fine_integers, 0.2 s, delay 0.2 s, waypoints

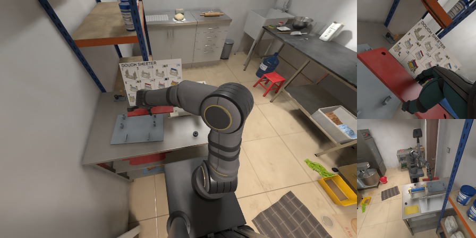R 461 217 184, 0 0 -100, 100 -8 0, 50, tips 13 7 105, 18 69 105, 3 70 105. Base. Head -11 55. Camera 11 146 703, 56 -11 -82, -19 -98 0
46113,21718,18380,-23030,-21331,-57,4973,1260,732,10485,1804,6937,10534,350,6994,10510,0,0,0,-1902,9605

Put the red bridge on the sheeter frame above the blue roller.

48966,16339,21013,-23397,-20987,2,3482,1543,4338,9604,1718,4468,10030,365,5788,10267,31,40,-3,-1944,9569
